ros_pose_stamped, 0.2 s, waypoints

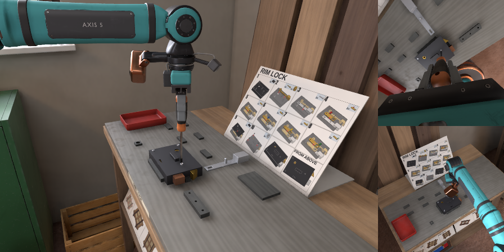R 719 -78 211, 0 0 -100, -39 -92 0, 33. Camera 464 -708 478, 37 84 -41, 92 -40 0
pose: {position: {x: 0.7185, y: -0.0782, z: 0.2114}, orientation: {x: 0.980, y: -0.201, z: 0.000, w: 0.001}}
gripper: {position: 0.0329}

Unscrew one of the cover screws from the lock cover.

pose: {position: {x: 0.7183, y: -0.0791, z: 0.2128}, orientation: {x: 0.960, y: -0.281, z: 0.000, w: 0.001}}
gripper: {position: 0.0232}
